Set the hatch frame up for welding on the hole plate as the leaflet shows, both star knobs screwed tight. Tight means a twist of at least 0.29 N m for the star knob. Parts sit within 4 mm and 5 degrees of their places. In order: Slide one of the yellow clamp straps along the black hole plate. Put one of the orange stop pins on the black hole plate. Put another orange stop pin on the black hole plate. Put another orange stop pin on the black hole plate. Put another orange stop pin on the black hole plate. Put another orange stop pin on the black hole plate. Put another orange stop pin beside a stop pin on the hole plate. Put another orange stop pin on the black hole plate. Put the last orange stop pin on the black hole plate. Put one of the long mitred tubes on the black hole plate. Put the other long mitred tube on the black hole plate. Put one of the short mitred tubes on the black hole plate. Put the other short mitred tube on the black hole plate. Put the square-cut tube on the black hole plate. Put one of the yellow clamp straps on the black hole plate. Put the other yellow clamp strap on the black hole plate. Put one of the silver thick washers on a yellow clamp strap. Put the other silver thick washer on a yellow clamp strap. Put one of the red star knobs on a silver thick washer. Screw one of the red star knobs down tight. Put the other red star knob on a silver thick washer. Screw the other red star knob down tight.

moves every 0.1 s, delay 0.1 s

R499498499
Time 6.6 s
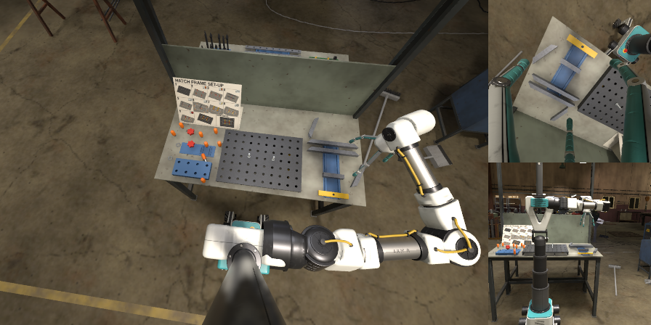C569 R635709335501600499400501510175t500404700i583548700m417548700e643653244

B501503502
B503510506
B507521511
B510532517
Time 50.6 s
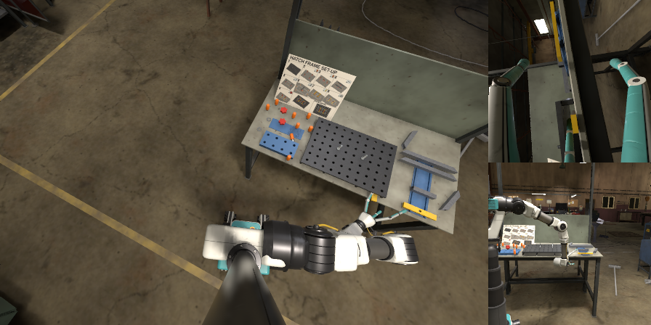C569 R701785294585505553464579550175t500404700i584548699m416549699e634692240

R499500499496500501500
R499500498496500502500
R499500498496500502500
R499501498496500502500m502502500
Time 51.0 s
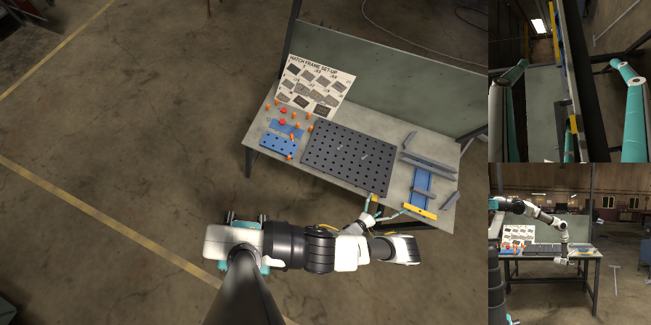C569 R701786294585508552463580547175t500404700i584548699m415547699e635690240

R498501499496500502500m503502501
R498502499496500502500m505503501
R499502499496500501500m506504501
R499502499m507505501
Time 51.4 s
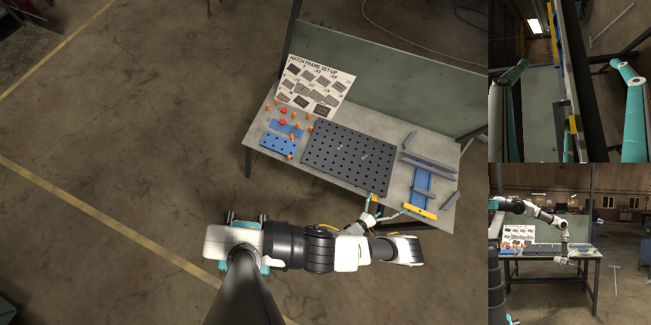C569 R701786294585512552461580545175t500404700i584548699m412545699e636688239

R499502499497500500500m508506501
R499502498m509507502
R498502497m510508502
R497502494m511508502
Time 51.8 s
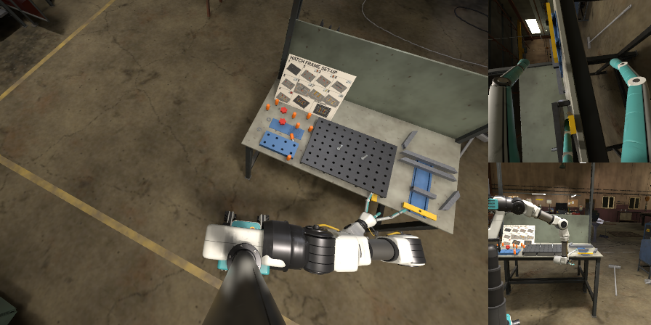C569 R702786294585514552460581544175t500404700i584548699m412544698e637687239

R496502492m512509502
R495502489m513509502
R494503487m514510502
R493503485m515510502
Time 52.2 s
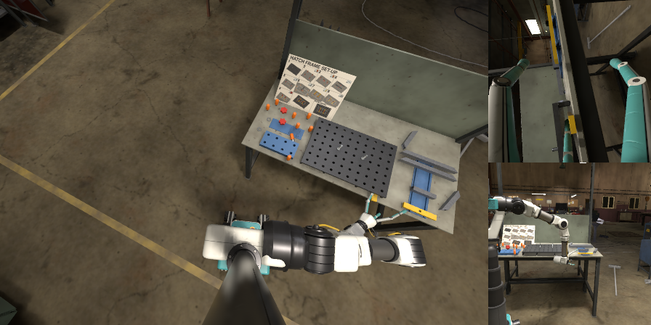C569 R701786292585514551460580544175t500404700i584548699m412545699e637687238

R493504484m516511502
R492503483m517512502
R492504483m517512502
R492504484m518512502
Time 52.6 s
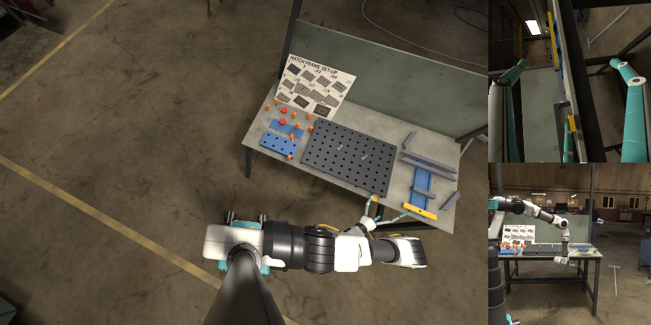C569 R700786288585514551460580545175t500404700i584548699m413546699e637687238

R493504485m518513502
R494504486m519513502
R494504488
R495504490m519514502
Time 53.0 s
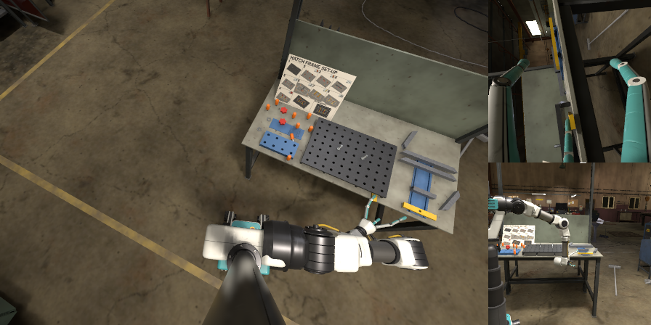C569 R699786284585513551460580545175t500404700i584548699m414546699e637686236

Rm520514502
hold
Rm520514502
Rm521514502
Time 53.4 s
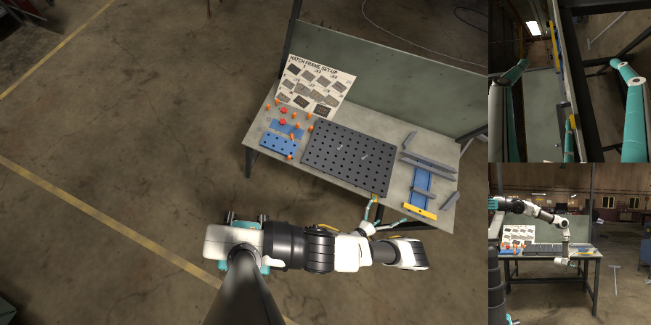C569 R698786283585513551460579546175t500404700i584548699m414547699e637686236

hold
R497504497
R497503497496498498500m522514502
R497501497497498498500
R496500497
R496500497498499498500m521513502
R497500498498499498500m519512502
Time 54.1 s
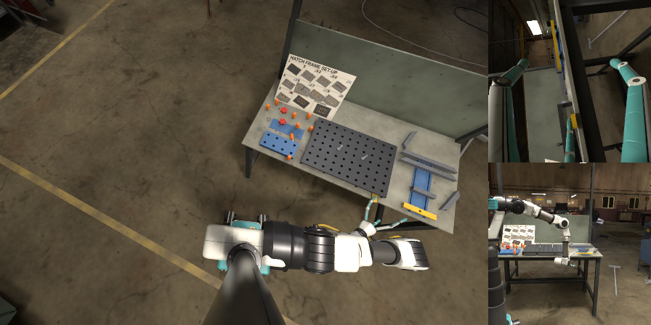C569 R698785282585512552460579546175t500404700i584548699m418550699e637686236

R497499498498499497500m518510502
R497499498498499497500m516509502
R497498498499499498500m515508502
R498498498499499498500m513507501
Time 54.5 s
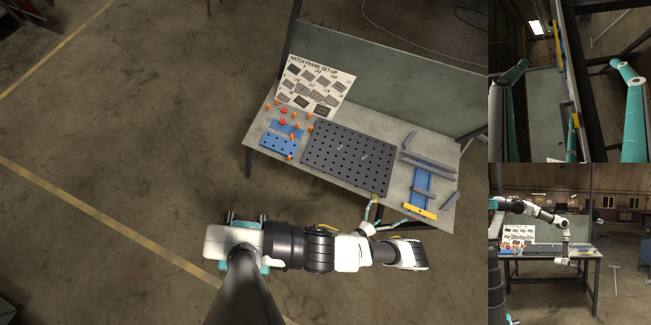C569 R698784282585510552461579548175t500404700i584548699m422553700e637686236

R498498498499499498500m512507501
hold
Rm507502501
Rm505501501
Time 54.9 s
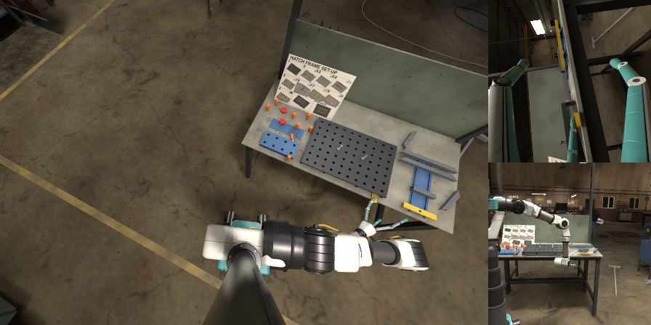C569 R698783282585509552462579548175t500404700i584548699m425556701e637686236

Rm504500501
Rm502499500
Rm504502500
Rm502502500
Rm501501500
Rm500501500
Rm499500500
Rm498500500
Rm497499499
Rm497498499
R499498500m496497499
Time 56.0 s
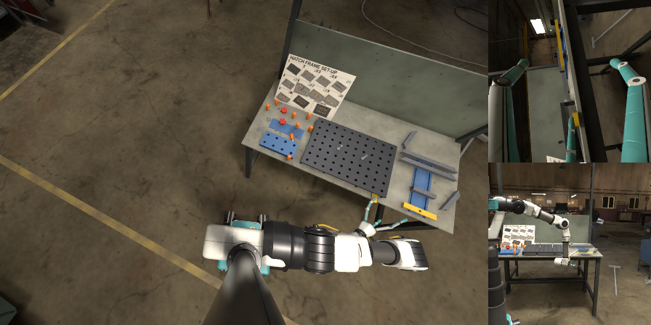C569 R697783282585509552463580547175t500404700i584548699m420551700e636687236

hold
hold
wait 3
R499498501
hold
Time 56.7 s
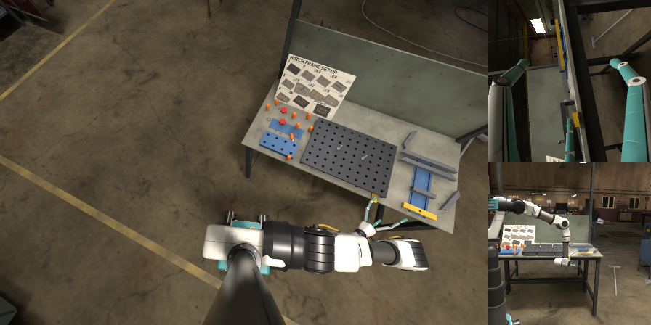C569 R697783282585509553463580547175t500404700i584548699m417548699e636686236

hold
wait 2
R499499501
R500500502
R500500504
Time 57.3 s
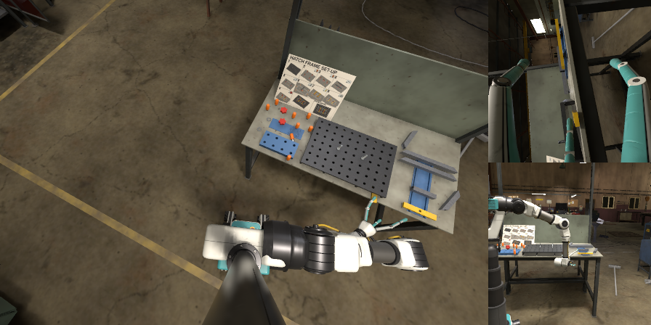C569 R697783282585509553463580547175t500404700i584548699m417548699e636686236

R501499505
R501499507
R501499507
R501499507
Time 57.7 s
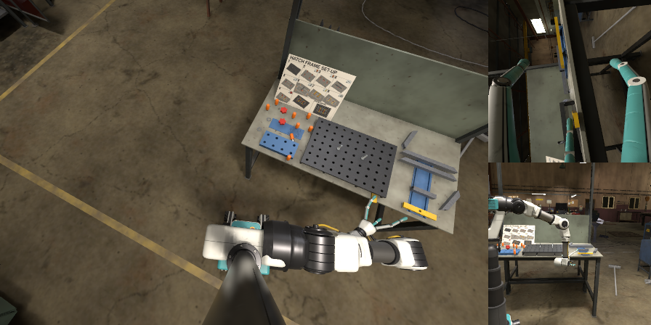C569 R698784284585509553463580547175t500404700i584548699m417548699e636687236

R502499507
R502499507
R502499507
R502498507
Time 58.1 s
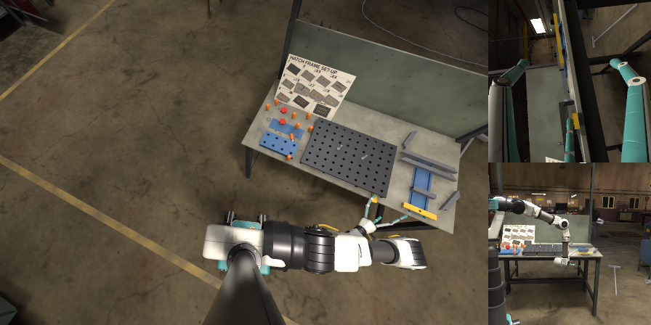C569 R698784287585509553463580547175t500404700i584548699m417548699e636687237

R501498507
R501498506
R501499506
R501499506
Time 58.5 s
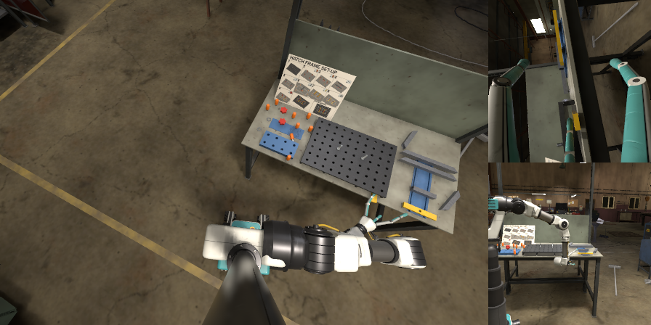C569 R699784289585509553463580547175t500404700i584548699m417548699e636687237

R501498507
R501498507
R502498507
R502499507
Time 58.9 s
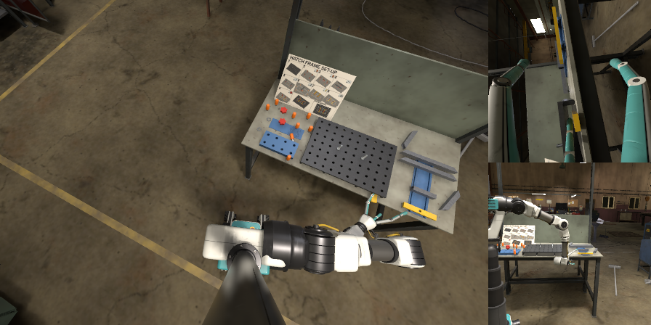C569 R700784291585509553463580547175t500404700i584548699m417548699e636688238

R502499507
R501498507
hold
hold
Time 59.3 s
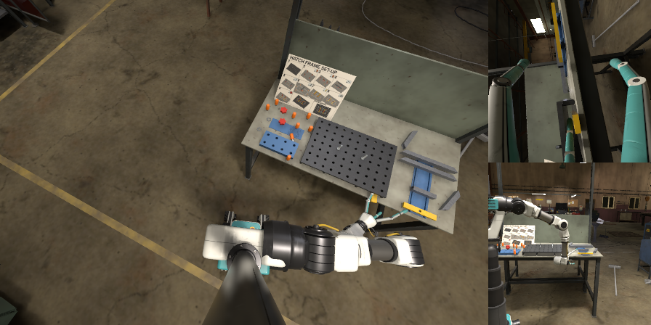C569 R701784294585509553463580547175t500404700i584548699m417548699e636688238

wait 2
R499499500499500500500
R500500499498500501500
R499500499
R499500499497500502500
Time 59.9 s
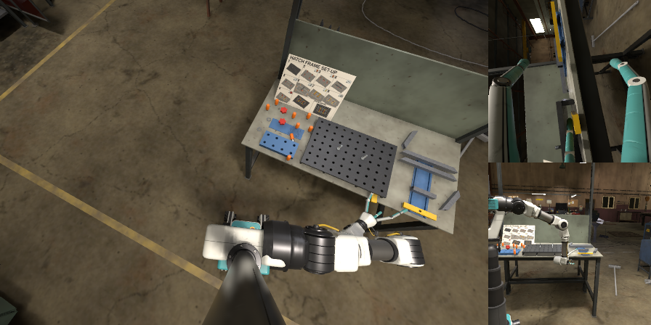C569 R701784294585510552462580546175t500404700i584548699m417548699e636688239

R498500500497500502500
R498501500497500502500
R498501500497500501500
R499501500497500501500
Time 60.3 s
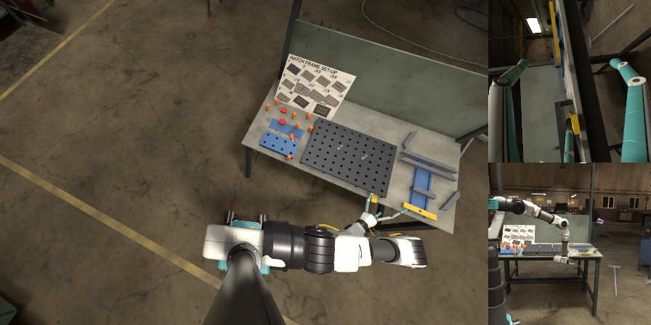C569 R701785294584513552460581543175t500404700i584548699m416546699e637686238

R499501499496500501500
Rm502504500
R499500499497500501500m503505500
Rm504507500
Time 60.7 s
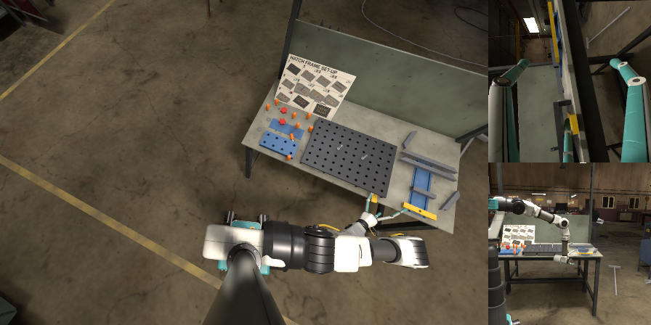C569 R701785294584516552459582541175t500404700i584548699m414544699e637685238

R499501498
R498501497m505508501
R497501494m506508501e499503503
R496501492m507508501
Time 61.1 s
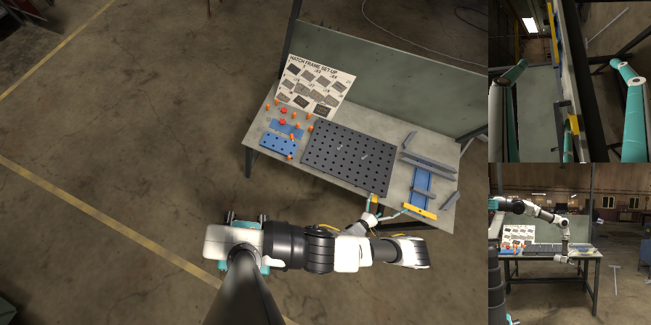C569 R701785293584517551459581541175t500404700i584548699m413546699e637684238

R494501490m508508501
R492501487m509508501
R491501486m510509501
R492502485
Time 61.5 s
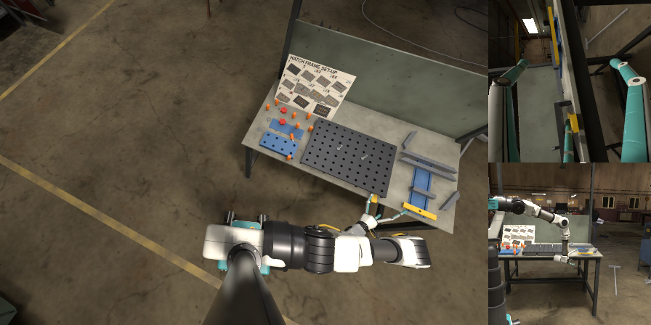C569 R700785291584516551459581542175t500404700i584548699m413547699e638684238

R493502485m510509501
R493502485m511508501
R494502486m512508501
R494502487m512508501
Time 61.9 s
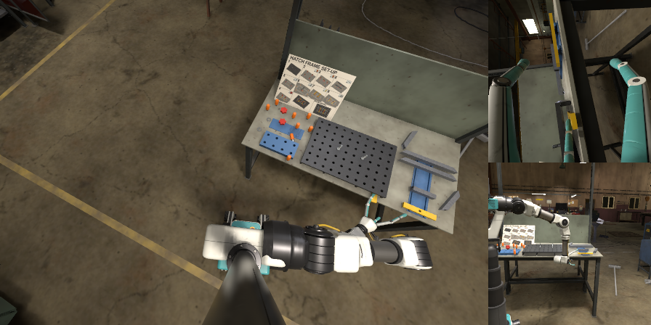C569 R699785287584516551459581542175t500404700i584548699m414548699e638684237

R495502489m512509501
R496503490m513509502
hold
hold
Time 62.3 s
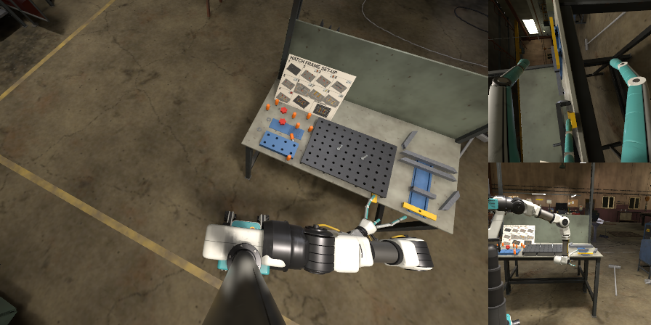C569 R698785284584516551459581542175t500404700i584548699m414548699e638683236

Rm514509502
Rm515509502
hold
Rm516509502
Rm516509503
R498504497m517509503
R498505497
R498506497
R497506496m518509503
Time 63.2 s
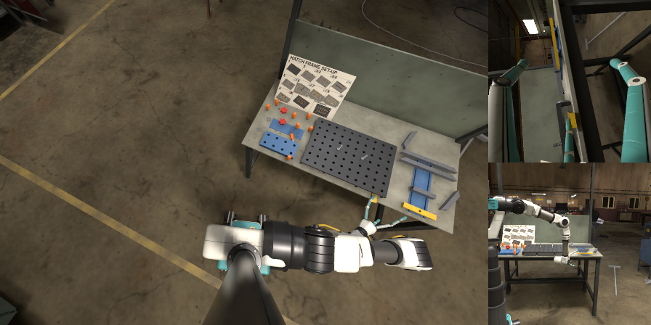C569 R698785284584516551459580543175t500404700i584548699m414548699e638684236

Rm519509503
hold
Rm520509503
R498505497
Rm521509503
hold
Rm522510503
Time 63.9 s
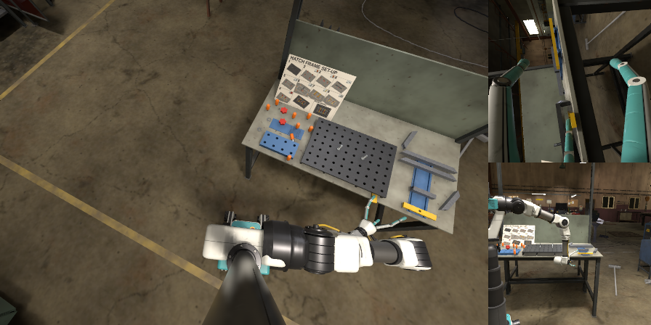C569 R698786284584516552459580544175t500404700i584548699m415548699e638684236

hold
Rm522510503
Rm523510503
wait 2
R498505496m524510503
R498505495
hold
R498505494m524510503
R497505494m524511503
R497504493m524511503
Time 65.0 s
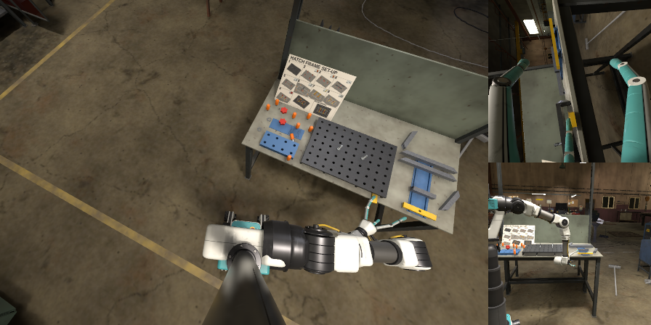C569 R698786283584516552458580544175t500404700i584548699m416547699e638684236

R497505493m524511503
R496505493
R496505493
R496505493m524512503
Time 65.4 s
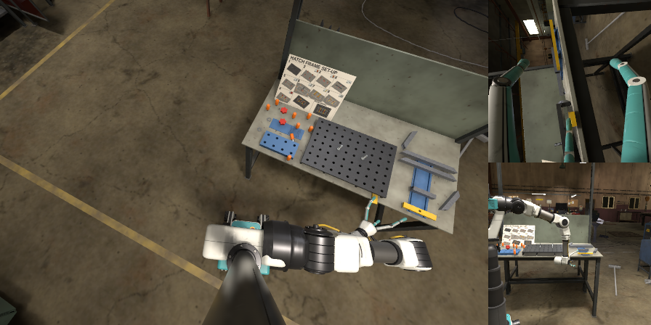C569 R698785282584516551459580544175t500404700i584548699m416547699e638684236

R496505493
R496505493
Rm523513502
R497505494
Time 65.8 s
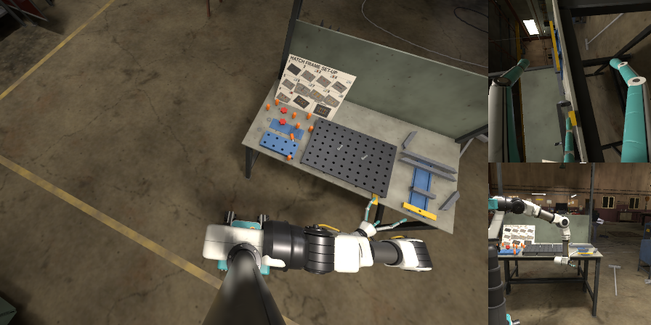C569 R698785281584516551459580544175t500404700i584548699m418547700e638684236

Rm522514502
hold
hold
R498503497m521515501
R498500497
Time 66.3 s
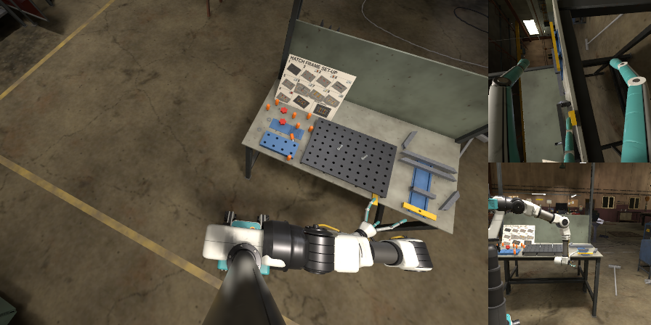C569 R698785281584516551459580544175t500404700i584548699m418547700e638684236

R497497497
R497496497m519514501
R497495497
R497496498m515511501
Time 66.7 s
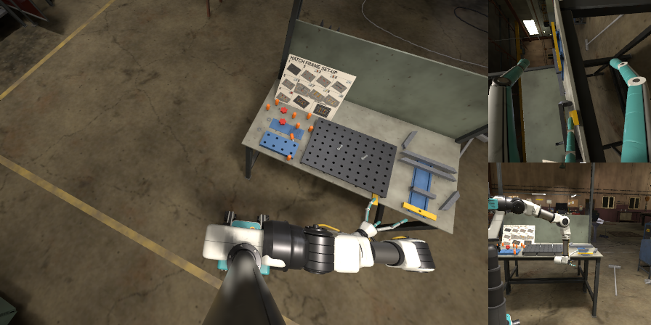C569 R697784281584516551459580543175t500404700i584548699m421551700e639682235

R497497498
R497498498m512509500
hold
Rm509509500
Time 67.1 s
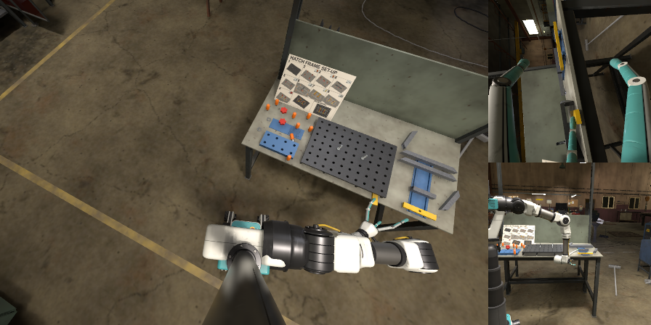C569 R697782281584516551459581542175t500404700i584548699m425555701e639680235

Rm507508500
Rm505507500
Rm504506499
Rm503505499
Rm501504499
Rm500503499
Rm499502499
Rm498502499
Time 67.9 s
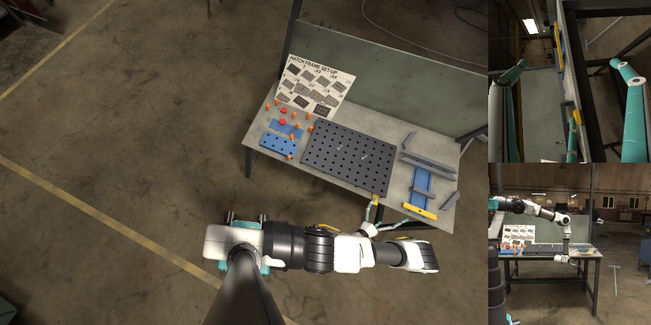C569 R696782281584517551459581541175t500404700i584548699m423553700e639680235

Rm498501500
Rm497500500
Rm497499500
Rm496498499
hold
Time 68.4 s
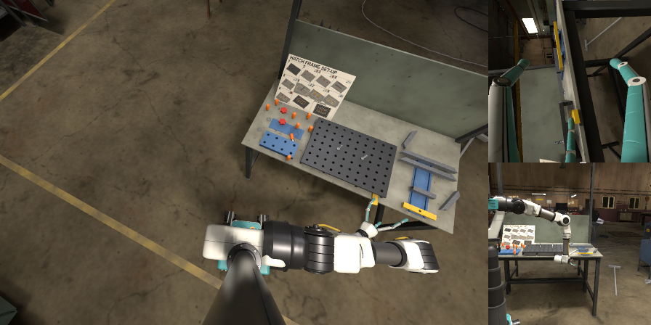C569 R696783280584517551459582540175t500404700i584548699m418551700e638680235

R500497502m498498499
R501497504m499498500
R502497506
R502497507
R502497507
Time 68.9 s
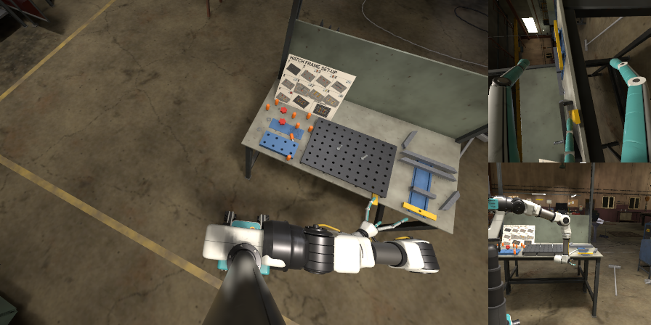C569 R696783281584517551459582540175t500404700i584548699m416549699e638680235

R502498507
R502498507
R502498507
R502498507
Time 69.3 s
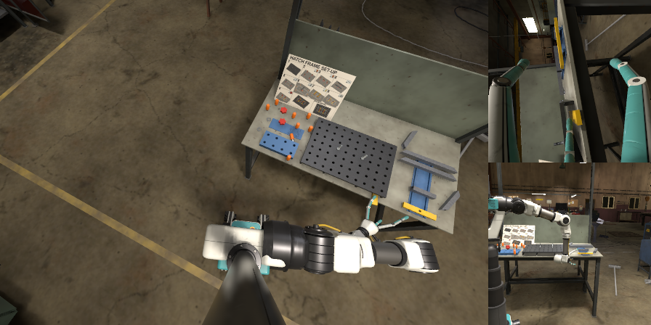C569 R697782284584517551459582540175t500404700i584548699m416548699e639680235

R502499507
R501499507
R501499507
R501498506
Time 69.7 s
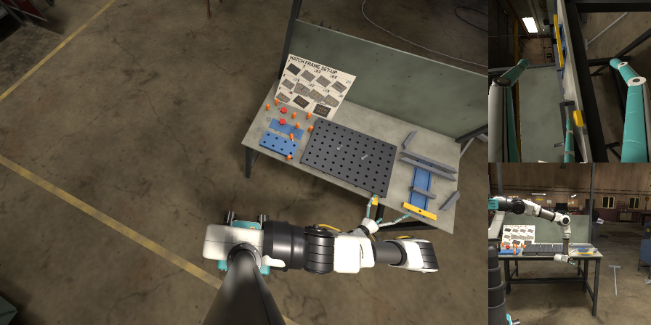C569 R698782286584517551459582540175t500404700i584548699m416548699e638680236

hold
hold
hold
R499499500
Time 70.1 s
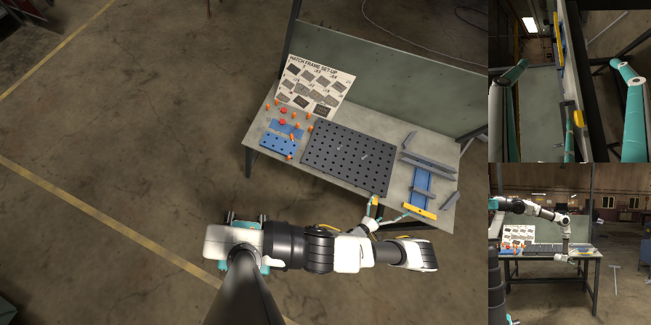C569 R699782288584517551459582540175t500404700i584548699m416548699e638680236

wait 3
R499500500
R499502500
R499504500
R498505500
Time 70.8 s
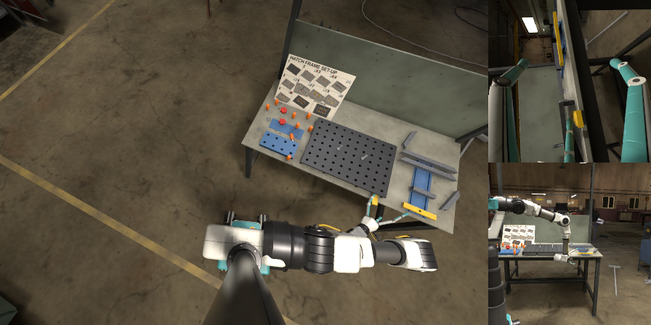C569 R699783288584517551459582540175t500404700i584548699m416548699e638681236

R498506500
R498506500
R498505500m501501500
R498505500m502503500
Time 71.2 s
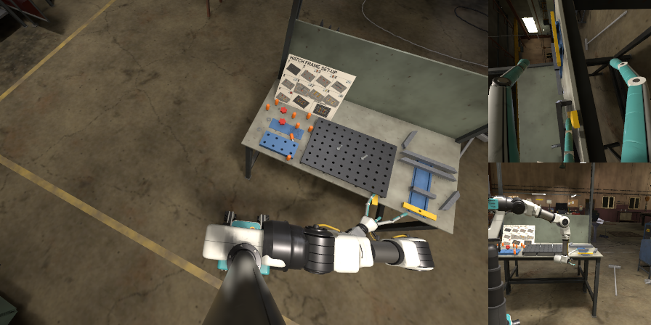C569 R699785288584517551459582540175t500404700i584548699m415546699e638683237

hold
Rm504506500
hold
Rm505508500
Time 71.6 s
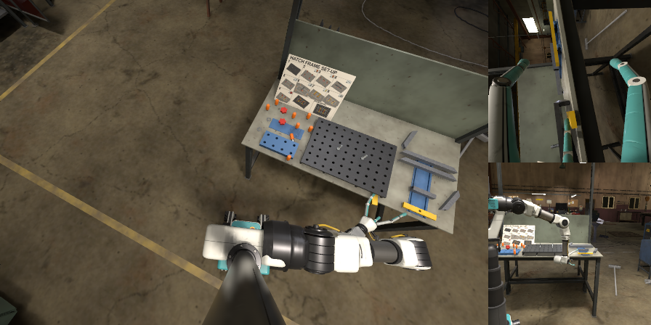C569 R699786288584516552459581541175t500404700i584548699m414544699e638684237

Rm506509500
Rm506510500
Rm507510500
Rm507511501
Rm508511501
Rm508512501
Rm508512500
Rm508512500
Rm509512500
Rm509513500
hold
Rm509513499
Rm509513499
hold
Rm509513500
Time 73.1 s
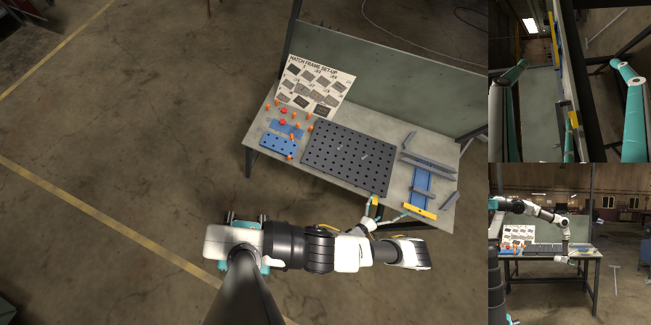C569 R699785288584516552459581542175t500404700i584548699m416547699e638684237

hold
Rm510514500
R497503498
R497503497
R497503496
R496504494
R495504493m511513500
R494504491
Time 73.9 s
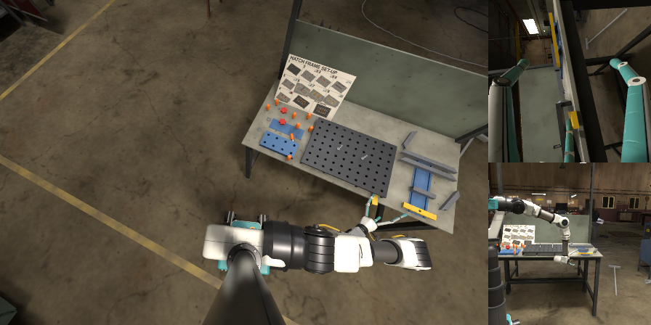C569 R700785287584516551459580543175t500404700i584548699m415549699e638684237

R494503491m513512501
R494503490
R494503490m514511501
R494503490m515511502
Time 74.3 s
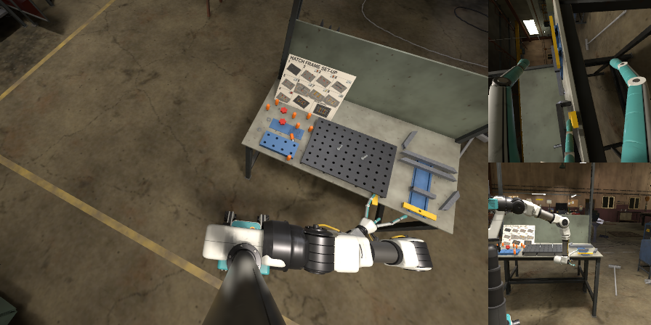C569 R699785285585516551459580543175t500404700i584548699m414550698e638684236

R494503490m516510502
R495503490
R495504491m516510502
R495504492m517509502
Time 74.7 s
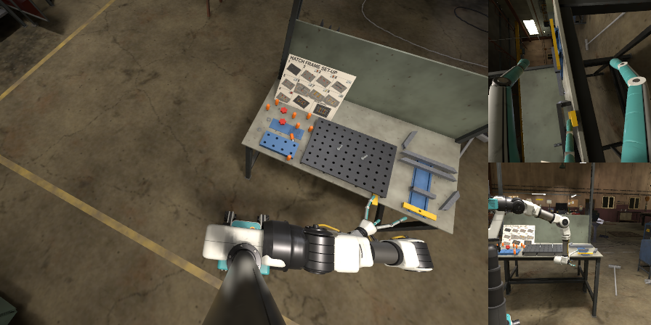C569 R698785283585516551459580543175t500404700i584548699m414550699e638683235

hold
Rm518509503
hold
Rm518509503
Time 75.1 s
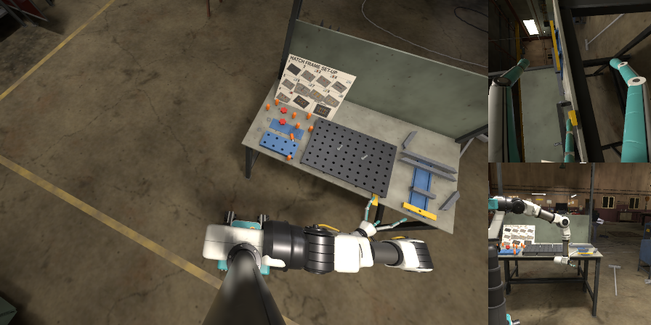C569 R697785282584516551459580543175t500404700i584548699m415549699e638683235

hold
R498503497
R498500497
R498498497m519508503
R497495498
R497493499
R498492499m516506502
